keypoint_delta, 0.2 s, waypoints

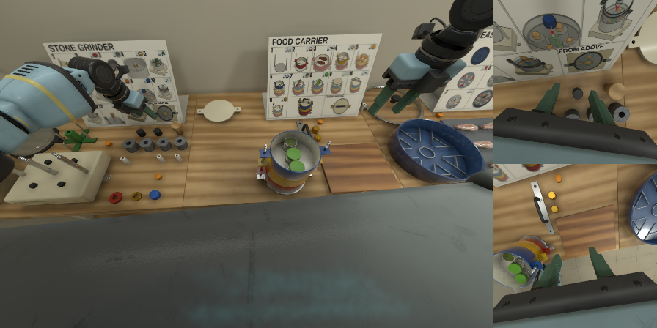R 357 294 332, 0 100 0, 100 0 6, 52. L -387 456 483, 9 96 28, 96 0 -29, 55. Base. Head -6 60. Camera 551, 0 87 50, 100 0 0

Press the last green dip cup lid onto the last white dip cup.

R499500500500499500500499500 L499500500500501500500501500 B500526500 E501500
